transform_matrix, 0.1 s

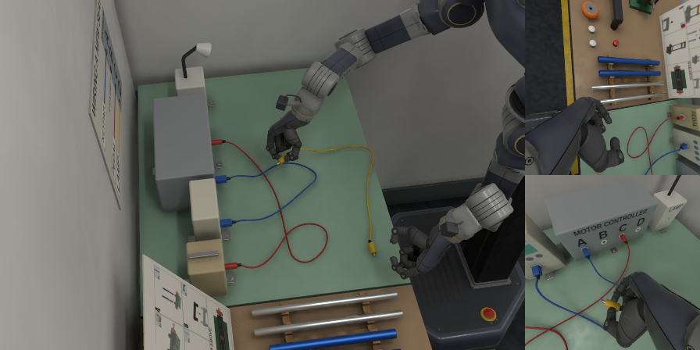R 541 -6 87, 4 58 -82, 63 -65 -43, 2, tips 18 34 106, 19 58 108, 6 45 63, -10 43 56, -22 42 51. L 363 310 136, 72 -55 -42, -5 -64 76, 15, tips 17 -26 106, 17 -68 108, 7 -44 74, -10 -40 66, -21 -39 59. Base. Camera 713 1026 1306, -7 -63 -77, -99 14 -2
right matrix: 0.779 0.626 0.038 0.541 0.495 -0.651 0.575 -0.006 0.385 -0.429 -0.817 0.087; gripper: 0.002; thumb: 0.018 0.034 0.106; index: 0.019 0.058 0.108; middle: 0.006 0.045 0.063; ring: -0.010 0.043 0.056; little: -0.022 0.042 0.051
left matrix: 0.691 -0.054 0.721 0.363 0.528 -0.643 -0.554 0.310 0.493 0.764 -0.417 0.136; gripper: 0.015; thumb: 0.017 -0.026 0.106; index: 0.017 -0.068 0.108; middle: 0.007 -0.044 0.074; ring: -0.010 -0.040 0.066; little: -0.021 -0.039 0.059
base: 0.000 0.000 0.000

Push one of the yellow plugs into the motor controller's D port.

right matrix: 0.871 0.484 0.090 0.571 0.332 -0.713 0.618 -0.061 0.363 -0.508 -0.781 0.084; gripper: 0.000; thumb: 0.018 0.038 0.104; index: 0.019 0.055 0.105; little: -0.021 0.041 0.052
left matrix: 0.691 -0.053 0.721 0.364 0.528 -0.643 -0.554 0.310 0.493 0.764 -0.417 0.136; ring: -0.010 -0.040 0.065; little: -0.021 -0.040 0.060
